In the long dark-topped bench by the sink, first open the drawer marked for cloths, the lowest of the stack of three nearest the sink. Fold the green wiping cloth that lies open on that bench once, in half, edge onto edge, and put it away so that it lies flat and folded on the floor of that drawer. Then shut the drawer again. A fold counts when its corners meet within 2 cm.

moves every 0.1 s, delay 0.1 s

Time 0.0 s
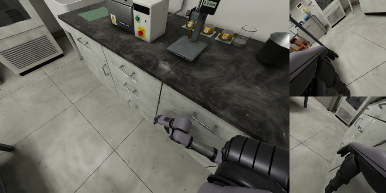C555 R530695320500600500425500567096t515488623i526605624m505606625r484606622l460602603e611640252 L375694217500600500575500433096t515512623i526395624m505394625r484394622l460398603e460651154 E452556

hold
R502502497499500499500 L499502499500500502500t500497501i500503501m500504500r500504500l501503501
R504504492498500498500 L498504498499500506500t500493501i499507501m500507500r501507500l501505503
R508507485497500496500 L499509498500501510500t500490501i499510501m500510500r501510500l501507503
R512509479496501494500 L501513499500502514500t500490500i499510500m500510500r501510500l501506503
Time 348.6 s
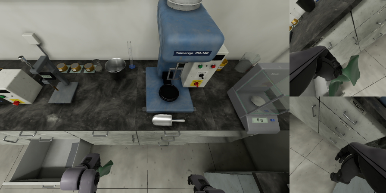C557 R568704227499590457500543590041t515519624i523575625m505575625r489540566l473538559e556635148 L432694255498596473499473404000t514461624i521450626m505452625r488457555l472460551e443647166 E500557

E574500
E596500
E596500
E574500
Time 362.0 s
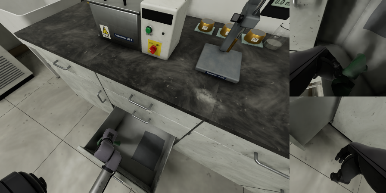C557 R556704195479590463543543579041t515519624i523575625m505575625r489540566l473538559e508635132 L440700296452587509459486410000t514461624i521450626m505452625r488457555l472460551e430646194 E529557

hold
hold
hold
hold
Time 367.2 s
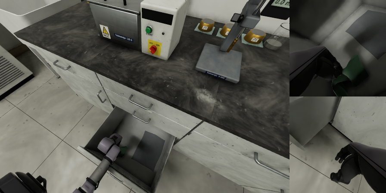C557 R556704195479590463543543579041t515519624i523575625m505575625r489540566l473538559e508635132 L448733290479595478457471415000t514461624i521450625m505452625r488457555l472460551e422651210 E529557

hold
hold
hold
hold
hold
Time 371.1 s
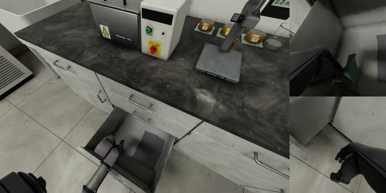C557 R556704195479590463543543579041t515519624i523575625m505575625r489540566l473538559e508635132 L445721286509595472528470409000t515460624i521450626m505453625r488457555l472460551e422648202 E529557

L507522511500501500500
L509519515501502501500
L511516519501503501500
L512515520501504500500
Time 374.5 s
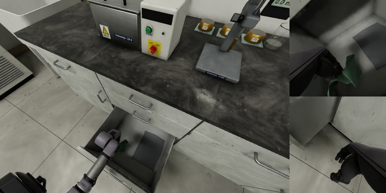C557 R556704195479590463543543579041t515519624i523575625m505575625r489540566l473538559e508635132 L450719294490596472466470411000t514460624i521450625m505452625r488457555l472460551e419651211 E529557

L498500492500515500500
L498500492500515500500
L497500492500515500500
L497499493499515500500
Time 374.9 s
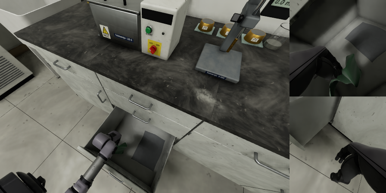C557 R556704195479590463543543579041t515519624i523575625m505575625r489540566l473538559e508635132 L449719290484596476447471421000t513460624i521450625m505452625r488457555l472460551e415650210 E529557

L497499493499515500500
L498499493500515499500
L498500492500515499500
L497500492500515500500
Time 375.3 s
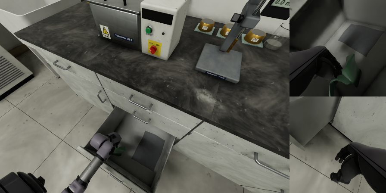C557 R556704195479590463543543579041t515519624i523575625m505575625r489540566l473538559e508635132 L448719287479596479431471434000t513460624i521451625m505452625r488457555l472460551e412649210 E529557

L497500493500513500500
L498500495500511500500
L499500497
L500500499500502500500
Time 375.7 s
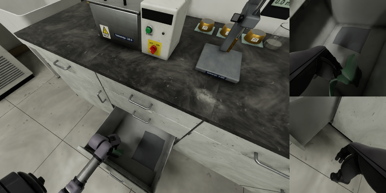C557 R556704195479590463543543579041t515519624i523575625m505575625r489540566l473538559e508635132 L446719285476596484420471448000t513460624i521451625m505452625r488457555l472460551e409647209 E529557

hold
hold
hold
hold
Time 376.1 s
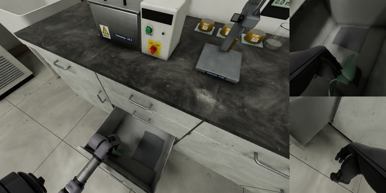C557 R556704195479590463543543579041t515519624i523575625m505575625r489540566l473538559e508635132 L446719285475596484420471448000t513460624i521451625m505452625r488457555l472460551e409647209 E529557

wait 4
L500501500500501500500
L501510500500502500500
L502519502500504500500
L504523505500504500500
L506521510500503500500
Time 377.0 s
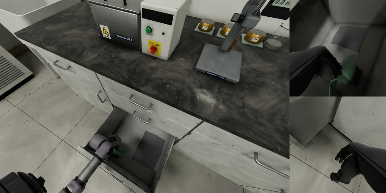C557 R556704195479590463543543579041t515519624i523575625m505575625r489540566l473538559e508635132 L447723285475596484418470450000t513460624i521451625m505452625r488457555l472460551e410648211 E529557

L508518515
L510515519
L511512521
L511511520
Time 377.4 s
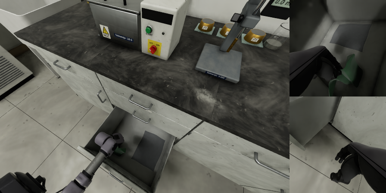C557 R556704195479590463543543579041t515519624i523575625m505575625r489540566l473538559e508635132 L449731290475595485417470452000t513460624i521451625m505452625r488457555l472460551e416652217 E529557

L511512520
L511512519
L511511519
L509510517
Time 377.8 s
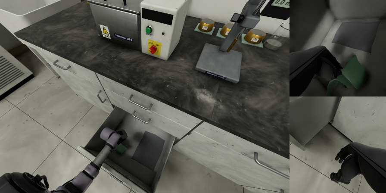C557 R556704195479590463543543579041t515519624i523575625m505575625r489540566l473538559e508635132 L454736299475595484417470452000t513460624i521451625m505452625r488457555l472460551e422654226 E529557

L505506510
L502502503
hold
hold
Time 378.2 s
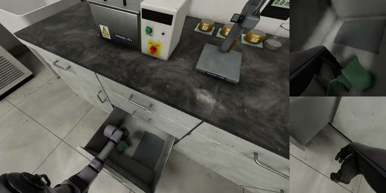C557 R556704196479590463543543579041t515519624i523575625m505575625r489540566l473538559e508635131 L457739304475595485417470452000t513460624i521451625m505452625r488457555l472460551e426655231 E529557

hold
hold
L500499501
hold
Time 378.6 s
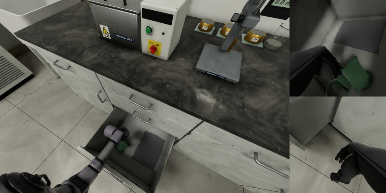C557 R556704195479590463543543579041t515519624i523575625m505575625r489540566l473538559e508635132 L457739304475595485417470452000t513460624i521451625m505452625r488457555l472460551e426655231 E529557

hold
L500500500
hold
hold
hold
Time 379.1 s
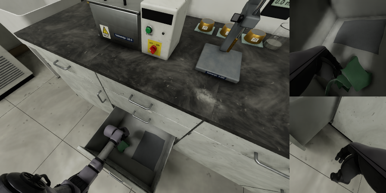C557 R556704195479590463543543579041t515519624i523575625m505575625r489540566l473538559e508635132 L457739304475595485417470452000t513460624i521451625m505452625r488457555l472460551e426655231 E529557

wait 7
L504506508
L508513516501499500500
L510516520501498500500
L510515520500497500500
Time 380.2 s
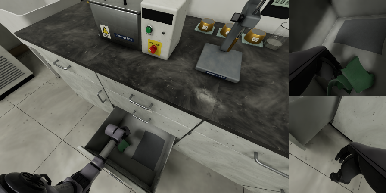C557 R556704195479590462543543579041t515519624i523575625m505575625r489540566l473538559e508635132 L459742307475596485418470452000t513460624i521451625m505452625r488457555l472460551e428656235 E529557

L509515519
L507513516501498501500
L504508510
L502503503
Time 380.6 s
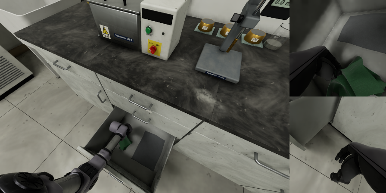C557 R556704195479590463543543579041t515519624i523575625m505575625r489540566l473538559e508635132 L462748315475595484419470449000t513460624i521451625m505452625r488457555l472460551e435656244 E529557

hold
hold
hold
hold
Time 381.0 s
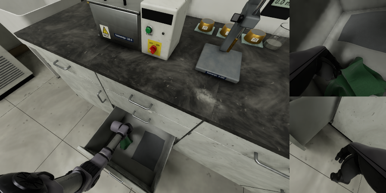C557 R556704195479590463543543579041t515519624i523575625m505575625r489540566l473538559e508635132 L463749316475595485420470448000t513460624i521451625m505452625r488457555l472460551e436656245 E529557

L498505498499500500500
L496510495498500501500
L494513494498500502500
L495512494498500502500
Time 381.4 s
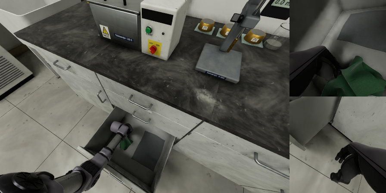C557 R556704195479590463543543579041t515519624i523575625m505575625r489540566l473538559e508635132 L462751315474595483420469449000t513460624i521451625m505452625r488457555l472460551e436656246 E529557

L495512494498500502500
L496511495499500502500m500520486
L497507497
hold
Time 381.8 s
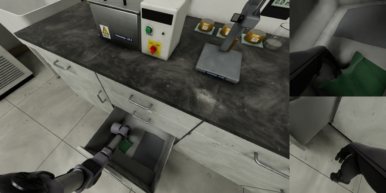C557 R556704195479590463543543579041t515519624i523575625m505575625r489540566l473538559e508635132 L460756312471594481421465449000t513460624i521451625m505452625r488457555l472460551e437655248 E529557

hold
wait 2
L500500499
L500501499
hold
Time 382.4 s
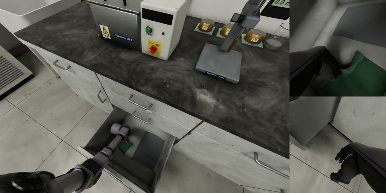C557 R556704195479590463543543579041t515519624i523575625m505575625r489540566l473538559e508635132 L459756312471594481421465449000t513460624i521451625m505451625r488457555l472460551e437655248 E529557

hold
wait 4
L501500502500498500500
L502500505500496500500
L502500507501495499500
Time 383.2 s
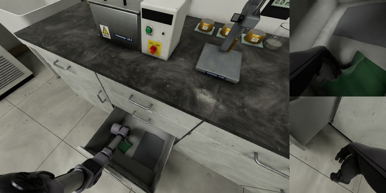C557 R556704195479590463543543579041t515519624i523575625m505575625r489540566l473538559e508635132 L460756312471594480422465448000t513460624i521451625m505451625r488457555l472460551e437655248 E529557

L502501507501495499500
L502501506501495499500
L502501506501495500500
L502501506501495500500
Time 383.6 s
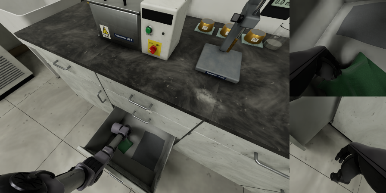C557 R556704195479590463543543579041t515519624i523575625m505575625r489540566l473538559e508635132 L460757314473594479425466443000t513460624i521451625m505452625r488457555l472460551e438655250 E529557

L502501506500495499500
L503500506500495499500
L502500507501495499500
L502501505501495499500
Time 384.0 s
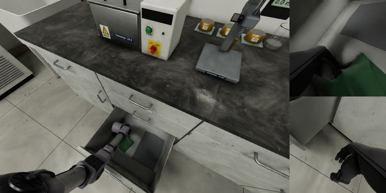C557 R556704195479590463543543579041t515519624i523575625m505575625r489540566l473538559e508635132 L462757317476595478430468437000t513460624i521451625m505452625r488457555l472460551e440654252 E529557

L502501505501495500500
L502501506501495500500
L502501506501495499500
L502500506501495499500
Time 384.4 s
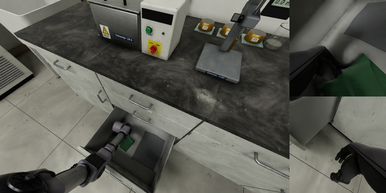C557 R556704195479590463543543579041t515519624i523575625m505575625r489540566l473538559e508635132 L463757319478595478434469431000t513460624i521451625m505452625r488457555l472460551e441654254 E529557

L502500506501495500500
L501501503500497500500
hold
L500500500
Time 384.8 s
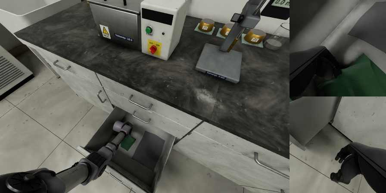C557 R556704195479590463543543579041t515519624i523575625m505575625r489540566l473538559e508635132 L463758321481595477438470427000t513460624i521451625m505452625r488457555l472460551e442654255 E529557

hold
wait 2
L498492499501502498500
L495484498502505496500
L493481496503506495500
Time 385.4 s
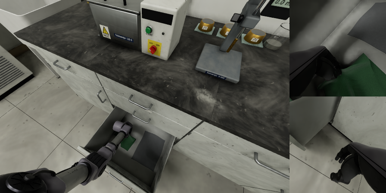C557 R556704195479590463543543579041t515519624i523575625m505575625r489540566l473538559e508635132 L463757321481596478437471428000t513460624i521451625m505452625r488457555l472460551e441654254 E529557

L492482496502506494500
L495482497502506494500
L498483499502506494500
L504488500501506494500
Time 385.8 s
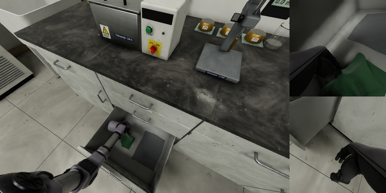C557 R556704195479590463543543579041t515519624i523575625m505575625r489540566l473538559e508635132 L461749320487598483429479433000t513460624i521451625m505452625r488457555l472460551e432655247 E529557

L510495501500505494500
L514500502500504494500
L516502503500504494500
L517502503500505493500
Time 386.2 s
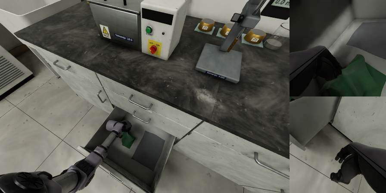C557 R556704195479590463543543579041t515519624i523575625m505575625r489540566l473538559e508635132 L464746320494599485423486438000t513460624i521451625m505452625r488457555l472460551e429655247 E529557

L515502503500504494500
L509502502499502496500
hold
hold
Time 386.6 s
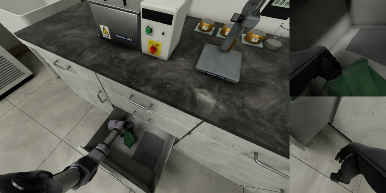C557 R556704195479590463543543579041t515519624i523575625m505575625r489540566l473538559e508635132 L470747321500599485419491442000t513460624i521451625m505452625r488457555l472460551e432655251 E529557

hold
hold
hold
L498484501503496499500
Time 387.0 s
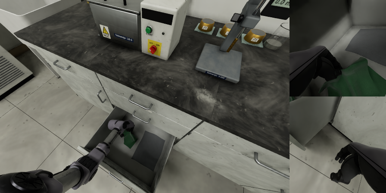C557 R556704195479590463543543579041t515519624i523575625m505575625r489540566l473538559e508635132 L470747321501599484419492443000t513460624i521451625m505452625r488457555l472460551e432655251 E529557

L495468501507492498500
L492458497509489497500
L490456493509489496500
L489456489509489497500
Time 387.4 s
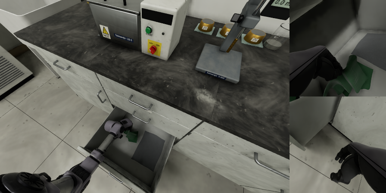C557 R556704195479590463543543579041t515519624i523575625m505575625r489540566l473538559e508635132 L468733322505600494426500433000t513460624i521451625m505452625r488457555l472460551e425655241 E529557

L489457485508490498500
L488459480507491498500
L486462477506491499500
L483471472501491502500
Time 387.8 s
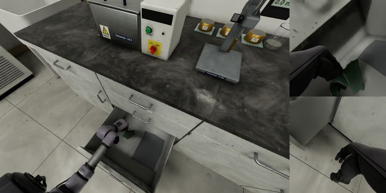C557 R556704196479590463543543579041t515519624i523575625m505575625r489540566l473538559e508635132 L463716315508599506436510424000t513460624i521451625m505452624r488457555l472460551e416653223 E529557

L481481468495492505500m500519487
L480491467491493507500
L481498468488494508500
L482500468487494508500
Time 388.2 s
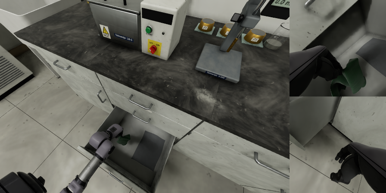C557 R556704195479590462543543579041t515519624i523575625m505575625r489540566l473538559e508635132 L455709302500600499444500417000t514460624i521451625m505452625r488457555l472460551e411648210 E529557

L482500469487494508500
L484501473489495507500
L486501477490496506500
L492500487494498504500
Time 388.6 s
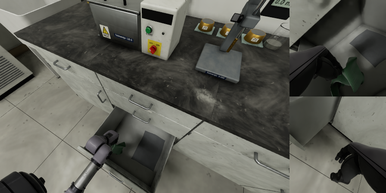C557 R556704195479590463543543579041t515519624i523575625m505575625r489540566l473538559e508635132 L448709289490598482452480415000t514460624i521450625m505452625r488457555l472460551e410646204 E529557

hold
hold
hold
hold
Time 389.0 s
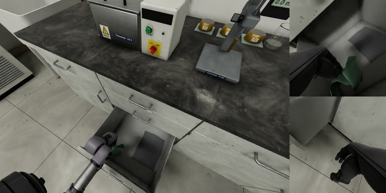C557 R556704195479590463543543579041t515519624i523575625m505575625r489540566l473538559e508635132 L446709287488597479453476415000t514460624i521450625m505452625r488457555l472460551e410645203 E529557

hold
hold
hold
hold
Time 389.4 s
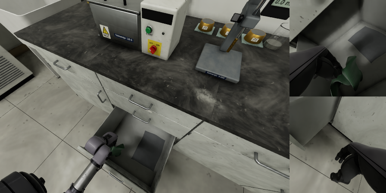C557 R556704195479590463543543579041t515519624i523575625m505575625r489540566l473538559e508635132 L446709287488597479453476415000t514460624i521450625m505452625r488457555l472460551e410645203 E529557

hold
hold
hold
hold
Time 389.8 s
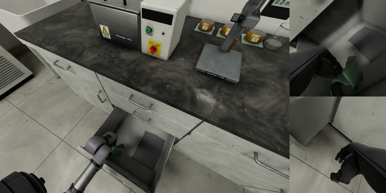C557 R556704195479590463543543579041t515519624i523575625m505575625r489540566l473538559e508635132 L446709287488597479453476415000t514460624i521450625m505452625r488457555l472460551e410645203 E529557

hold
hold
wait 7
R500497500 L500498500
R500494500e500494500 L500494500e501494499
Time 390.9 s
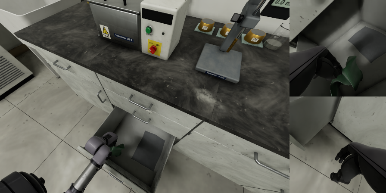C557 R556704195479590463543543579041t515519624i523575625m505575625r489540566l473538559e508635132 L446709287488597479453476415000t514460624i521450625m505452625r488457555l472460551e410645203 E529557

R500490500e500488500 L500489500e501488499
R500486500e500484500 L500485500e501483500
R500482500e500481500 L500482500e501481500
R500478500e500479500 L500479500e500479500
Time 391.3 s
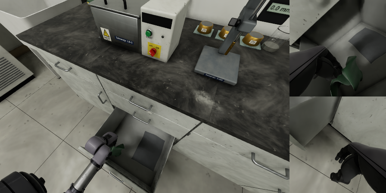C557 R556704195479590463543543579041t515519624i523575625m505575625r489540566l473538559e508635132 L446709287488597479453476415000t514460624i521450625m505452625r488457555l472460551e410645203 E529557

R500475500e499478500 L500476500e500478499
R500473500e499478500 L500473500e499478499
R500475500e500478500 L500474500e499478500
R500478500e500478500 L500477500e500478500
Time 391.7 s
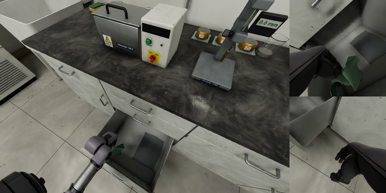C557 R556702195479590463543543579041t515519624i523575625m505575625r489540566l473538559e508634132 L446708287488597479453476415000t514460624i521450625m505452625r488457555l472460551e410644203 E529557

R500478500e500478500 L500478500e500478500
R500477500e500478500 L500478500e500478500
R500479500e500479500 L500480500e501479500
R500479500e500478500 L500479500e500479500
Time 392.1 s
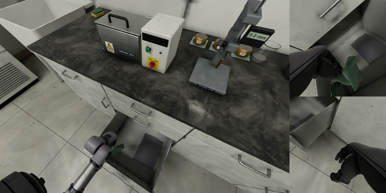C557 R556702195479590463543543579041t515519624i523575625m505575625r489540566l473538559e508635131 L446707287488597479453476415000t514460624i521450625m505452625r488457555l472460551e409645203 E529557

R500480500e500479500 L500479500e501479500
R500478500e500479500 L500477500e500479500
R500479500e500479500 L500478500e500479500
R500480500e500479500 L500480500e500479500
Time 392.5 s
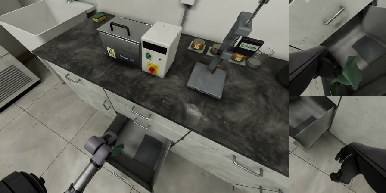C557 R556702195479590463543543579041t515519624i523575625m505575625r489540566l473538559e508635131 L446707287488597479453476415000t514460624i521450625m505452625r488457555l472460551e409645203 E529557

R500480500e500478500 L500480500e501478500
R500478500e500478500 L500478500e501478500
R500479500e500479500 L500479500e500479500
R500480500e500480500 L500480500e500480500
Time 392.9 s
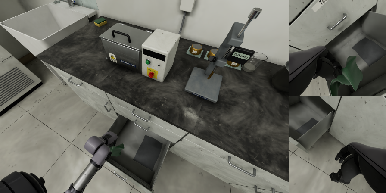C557 R556702195479590463543543579041t515519624i523575625m505575625r489540566l473538559e508635131 L446707287488597479453476415000t514460624i521450625m505452625r488457555l472460551e410645203 E529557

R500480500e500479500 L500480500e500479500
R500479500e500479500 L500479500e500479500
R500479500e500479500 L500480500e500479500
R500479500e500479500 L500479500e500479500
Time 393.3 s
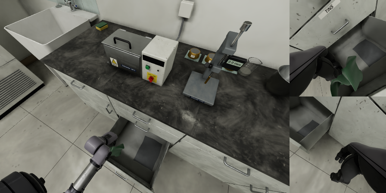C557 R556702195479590463543543579041t515519624i523575625m505575625r489540566l473538559e508635131 L446707287488597479453476415000t514460624i521450625m505452625r488457555l472460551e410645203 E529557

R500479500e500479500 L500479500e500479500
R500479500e500479500 L500478500e500479500
R500479500e500479500 L500479500e500479500
R500479500e500479500 L500479500e500479500
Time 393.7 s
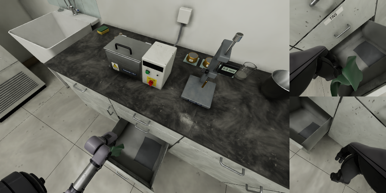C557 R556702195479590463543543579041t515519624i523575625m505575625r489540566l473538559e508635131 L446707287488597479453476415000t514460624i521450625m505452625r488457555l472460551e409645203 E529557

R500479500e500479500 L500479500e500479500
R500479500e500479500 L500479500e500479500
R500479500e500479500 L500479500e501479500
R500480500e500479500 L500480500e501479500
